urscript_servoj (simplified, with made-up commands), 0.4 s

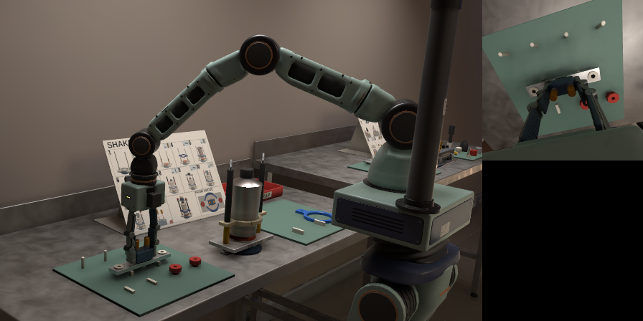R joints -30 64 2 73 -3 44 34, 545 315 49, 0 0 -100, -1 -100 0, 55. Torso joints 443. Base. Camera -506 1276 619, 60 -77 -22, -78 -63 7
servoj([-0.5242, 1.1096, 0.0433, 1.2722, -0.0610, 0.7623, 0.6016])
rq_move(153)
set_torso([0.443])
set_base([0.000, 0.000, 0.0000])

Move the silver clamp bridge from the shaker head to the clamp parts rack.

servoj([-0.5240, 1.1127, 0.0433, 1.2702, -0.0609, 0.7613, 0.6013])
rq_move(118)
set_base([0.000, 0.000, -0.0001])
